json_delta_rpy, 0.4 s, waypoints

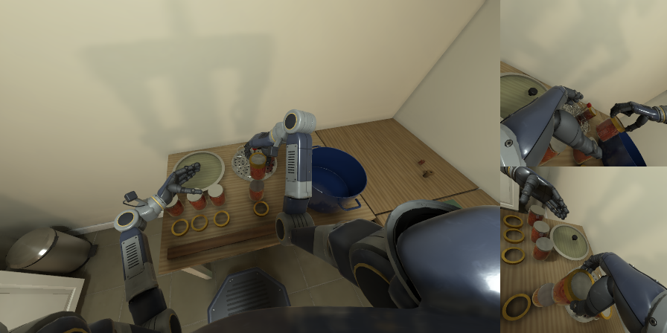R 510 -146 246, 0 -1 -100, 70 72 -1, 63, tips 15 9 125, 24 86 125, 6 87 125, -10 43 56, -22 42 51. L 481 91 236, 3 -100 -7, -100 -3 0, 96, tips 15 12 123, 21 -106 124, 4 -106 125, -12 -107 122, -28 -104 102. Base. Camera 107 -17 743, 60 -14 -79, -23 -97 0

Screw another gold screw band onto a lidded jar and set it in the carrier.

{"right": {"position": {"x": 4.2, "y": 43.4, "z": 2.7}, "rotation": {"roll": 0.4, "pitch": 0.0, "yaw": 45.4}, "grip": 0.50, "thumb": {"thumb_x": 2.4, "thumb_y": 35.0, "thumb_z": -7.0}, "index": {"index_x": -1.9, "index_y": -17.9, "index_z": -1.6}, "middle": {"middle_x": 0.1, "middle_y": -19.1, "middle_z": -4.2}, "ring": {"ring_x": -0.1, "ring_y": 0.2, "ring_z": -0.1}, "little": {"little_x": 0.3, "little_y": 0.0, "little_z": 0.0}}, "left": {"position": {"x": -0.8, "y": -0.1, "z": 0.2}, "thumb": {"thumb_x": 0.1, "thumb_y": -0.8, "thumb_z": -0.2}, "index": {"index_x": -0.1, "index_y": 0.0, "index_z": 0.1}, "middle": {"middle_x": 0.1, "middle_y": 0.4, "middle_z": -0.3}, "ring": {"ring_x": 0.1, "ring_y": 0.0, "ring_z": 0.0}, "little": {"little_x": 0.4, "little_y": 0.2, "little_z": 0.1}}, "base": {"forward": 0.6, "left": -0.3, "turn_left": 0.0}}
